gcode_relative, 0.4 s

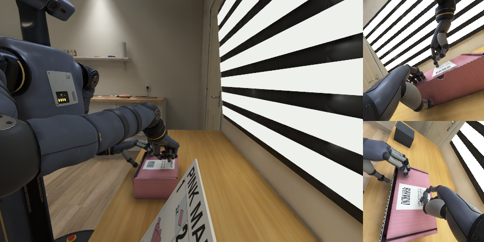R 464 -51 88, -3 -6 -100, 47 88 -6, 0, tips 33 78 95, 22 108 122, 5 41 64, -10 38 58, -22 37 54. L 381 57 58, 73 -5 -68, -68 -15 -72, 59, tips 15 -10 125, 21 -83 125, 4 -85 125, -12 -83 122, -28 -85 110. Base. Camera 523 -605 376, 1 98 -22, 100 -1 2

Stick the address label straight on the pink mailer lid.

T1 G91 G1 X-23.5 Y-0.3 Z-0.5
T1 M100 (index) 3.6 4.3 -1.9
T2 G91 G1 X0.2 Y-0.1 Z0.6 A0.0 B0.0 C0.0 S43.5
T2 M100 (middle) 0.2 1.9 -0.5
